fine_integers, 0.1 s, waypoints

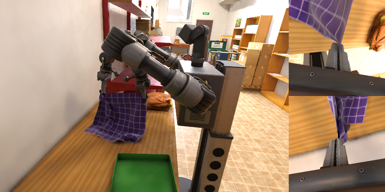R 594 -79 1042, 16 1 -99, 9 100 3, 2. L 322 -32 1042, -14 -31 -94, -12 -94 32, 2. Base. Camera 224 930 1414, 10 -93 -36, -99 -12 4
59409,-7899,104242,1382,29788,302,215,32215,-3238,104164,28061,-1945,-1653,185,0,0,0

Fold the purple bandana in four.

59056,-10660,102207,1358,29560,1059,0,31921,-5818,102107,27623,-1948,-1712,279,2,0,-5
